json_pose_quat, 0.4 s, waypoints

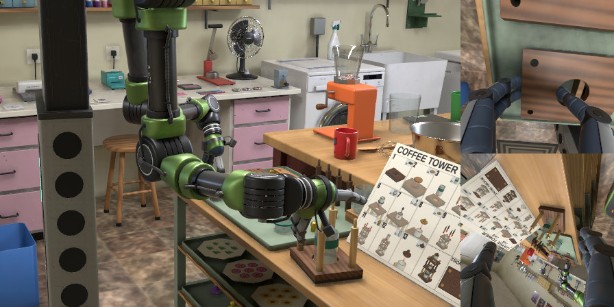R 379 -441 226, 57 54 -62, -81 22 -55, 126, tips 0 -75 146, 12 74 147, -12 74 147. L 376 430 35, -1 0 -100, 17 -99 0, 49, tips 0 36 146, 12 -30 148, -12 -30 147. Base. Camera -198 -1606 725, 28 92 -27, 96 -29 2
{"right": {"position": [0.379, -0.441, 0.226], "rotation": [0.433, -0.625, 0.649, -0.005], "gripper": 0.126, "thumb": [0.000, -0.075, 0.146], "index": [0.012, 0.074, 0.147], "middle": [-0.012, 0.074, 0.147]}, "left": {"position": [0.376, 0.430, 0.035], "rotation": [0.001, 0.996, 0.085, -0.003], "gripper": 0.049, "thumb": [0.000, 0.036, 0.146], "index": [0.012, -0.030, 0.148], "middle": [-0.012, -0.030, 0.147]}, "base": [0.000, 0.000, 0.000]}

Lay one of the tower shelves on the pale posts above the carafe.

{"left": {"gripper": 0.032, "thumb": [0.000, 0.008, 0.137], "index": [0.012, -0.012, 0.142], "middle": [-0.012, -0.012, 0.142]}}
